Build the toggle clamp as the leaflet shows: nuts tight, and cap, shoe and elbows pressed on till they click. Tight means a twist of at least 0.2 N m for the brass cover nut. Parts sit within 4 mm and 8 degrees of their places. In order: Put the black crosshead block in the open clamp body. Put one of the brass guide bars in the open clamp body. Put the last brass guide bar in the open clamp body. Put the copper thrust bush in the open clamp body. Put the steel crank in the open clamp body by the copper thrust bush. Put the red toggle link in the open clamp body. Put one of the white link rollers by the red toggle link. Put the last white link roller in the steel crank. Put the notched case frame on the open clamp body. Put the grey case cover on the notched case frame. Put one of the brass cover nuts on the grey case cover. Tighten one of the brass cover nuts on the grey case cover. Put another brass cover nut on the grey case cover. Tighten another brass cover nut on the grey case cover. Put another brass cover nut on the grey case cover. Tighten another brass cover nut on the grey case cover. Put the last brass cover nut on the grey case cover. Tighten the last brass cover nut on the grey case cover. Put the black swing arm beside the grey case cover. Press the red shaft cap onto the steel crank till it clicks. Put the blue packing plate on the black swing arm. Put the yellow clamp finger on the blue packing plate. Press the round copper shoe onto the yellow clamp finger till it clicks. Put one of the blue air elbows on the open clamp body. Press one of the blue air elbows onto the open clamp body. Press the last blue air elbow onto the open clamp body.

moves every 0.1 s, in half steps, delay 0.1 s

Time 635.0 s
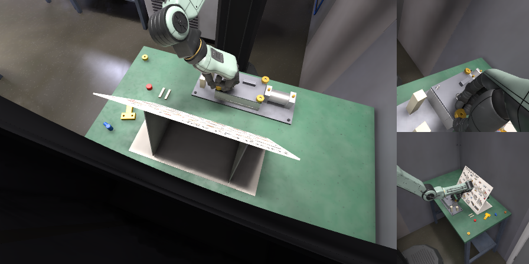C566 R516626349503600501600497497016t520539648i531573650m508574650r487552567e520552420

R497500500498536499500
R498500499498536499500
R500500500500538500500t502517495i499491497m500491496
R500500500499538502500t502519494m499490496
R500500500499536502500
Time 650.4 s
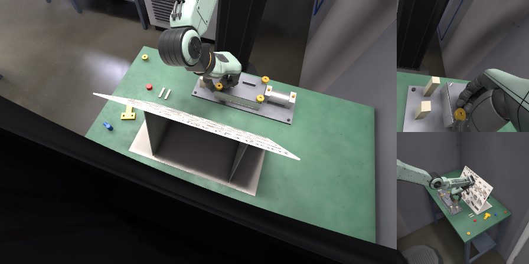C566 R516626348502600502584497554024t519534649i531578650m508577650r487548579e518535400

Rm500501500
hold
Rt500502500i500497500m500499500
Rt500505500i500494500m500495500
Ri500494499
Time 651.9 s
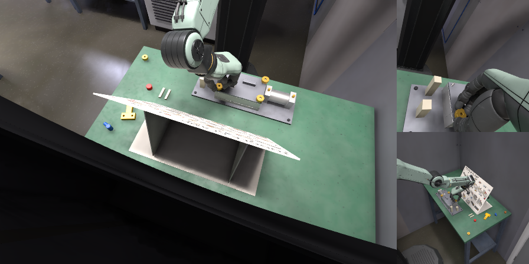C566 R516627348502600502582497557014t520539648i531571650m507573649r487549573e518534399

hold
Rr500501497
hold
hold
R502500501500516500500r499502499
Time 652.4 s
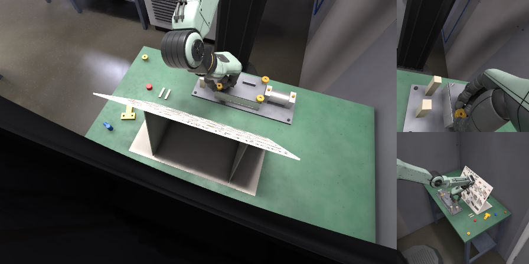C566 R516627348502600502582497557014t520540648i531571650m508573649r487550568e518534399

R502500501500532500500
R502500501500536500500
R499500502500538500500
R499500502500538500500
R502500501500538500500
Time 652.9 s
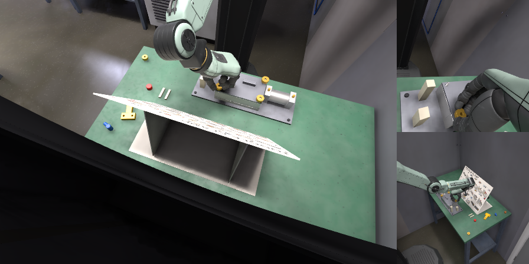C566 R516627348502600502593497537014t520540648i532571650m508573649r486552567e518543408

R502500501498538499500
R499500502498536499500
R499500502500536500500
R502500501500538500500
R502498501500538500500
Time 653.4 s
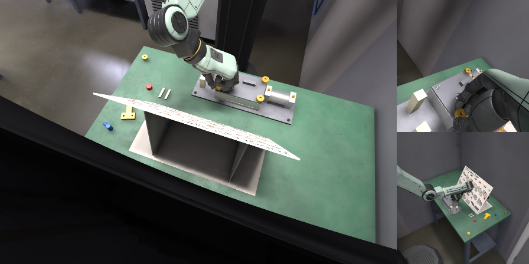C566 R516627349503600501600497501014t519540648i532571650m508573649r486552567e519552420

R500500500500536500500
R500500500498536499500
R502500501498538499500
R502500501499538502500
R500500500499536502500
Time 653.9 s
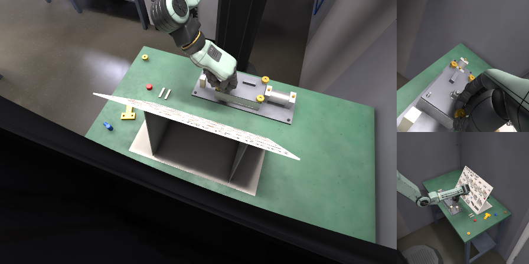C566 R516627349504600500592496462014t519540648i532571650m508573649r486552567e523559432

R500500500500536500500
R500500500500536500500
R500498500500536500500
R500498500500538500500
R500500500499538502500
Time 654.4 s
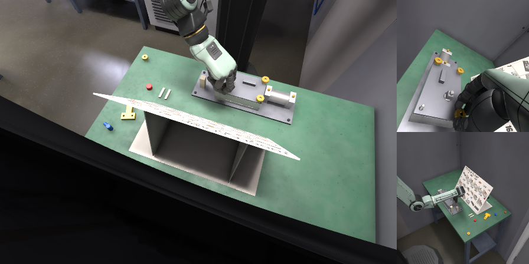C566 R517626349503600499573497432014t520540648i532571650m508573649r486552567e529564442

R500500500499536502500
R500498500498536499500
R500498500498538499500
R500500500499538502500
R500500500499536502500
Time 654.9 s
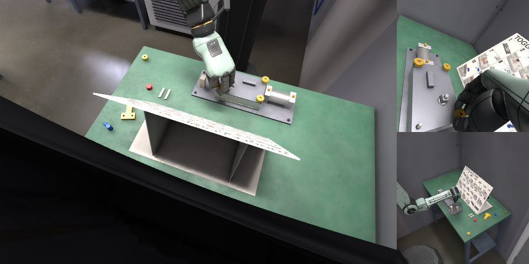C566 R517626349503600498544497410014t520540648i532571650m508573649r486552567e534568453

R500498500500536500500
R500500500500536500500
R500500500499536502500
R500500500499538502500
R500500500500538500500
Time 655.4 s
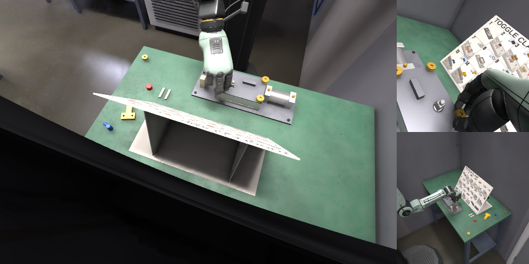C566 R518627349501600497510497401013t520540648i532571650m508573649r486552567e539569460

R500500500500536500500
R500500500500536500500
R500500500500538500500
R498500499502538501500t500521492i497489496
R497500500502536501500
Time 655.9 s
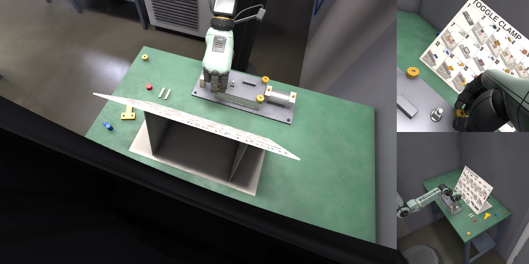C566 R518627349500600497474497404013t520540648i532571650m508573649r486552567e542570464

R499500502499536502500
R499500502500538500500
R497500500500538500500
R497500500502538501500
R499500502502538501500
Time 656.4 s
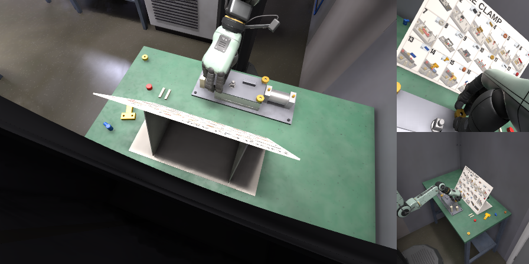C566 R519627348499600496441496419013t519540648i531571650m508572649r486552567e543570463

R499500502500536500500
R499500502501536498500
R499500502503538500500
R499500502502538501500
R499500502502538501500
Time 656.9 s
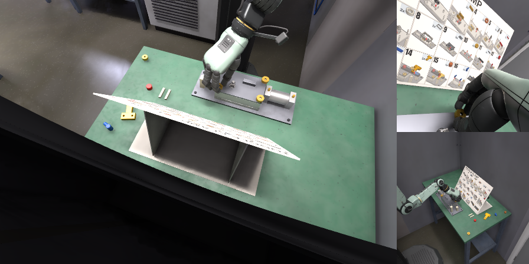C566 R519627348498600497417497445013t519540648i531571650m508572649r486552567e544569456

R499498502501538498500
R499498502501536498500
R499500502503536500500
R499498502503538500500
R499498502501538498500
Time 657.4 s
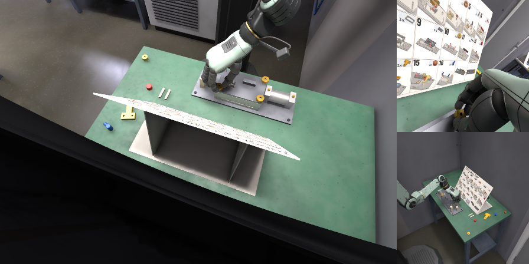C566 R519627347497600498403497478013t519540648i531571650m508572649r486552567e545567446

R499500502500536500500
R498498503502536501500
R499498502503538500500
R499500502501538498500
R499498502501536498500
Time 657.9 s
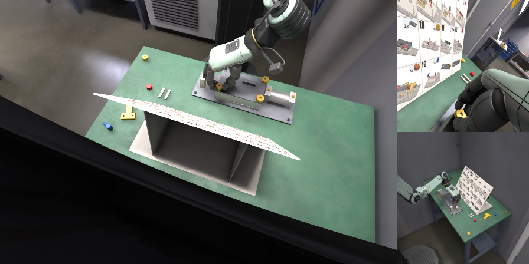C566 R518627347496600499401496510013t519540648i531571650m508572649r486552567e546562433

R499498502501536498500
R499500502501538498500
R499500502500538500500
R500498503502534501500
R500498503503520500500
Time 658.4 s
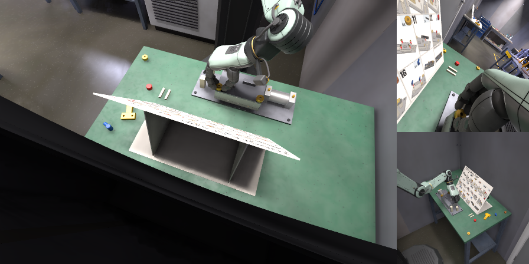C566 R518627346496600500413497548014t519539648i531571649m508572649r486552567e546556421

R500498503501506498500
R499498504
hold
R500500503501502498500
R500500503501516498500
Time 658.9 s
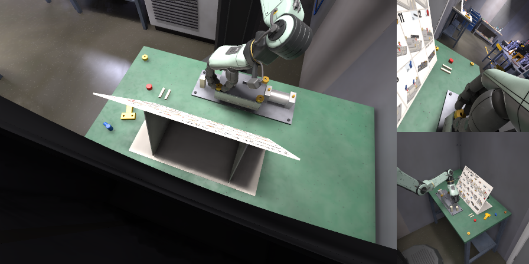C566 R518627346496600501417497556014t519539648i531571649m508572649r486552567e545554418

R500498503500530500500
R500500503500536500500
R500500503501536498500
R500498503501536498500
R500498503500538497500
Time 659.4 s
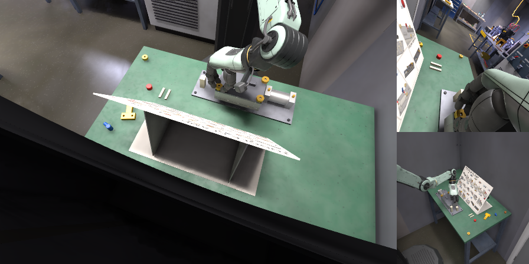C566 R517627346497600502435496576014t519539648i531571649m508572649r486552567e543548409

R500500503500538497500
R500500503501538498500
R500498503501538498500
R500498503501534498500
R500498503500520497500
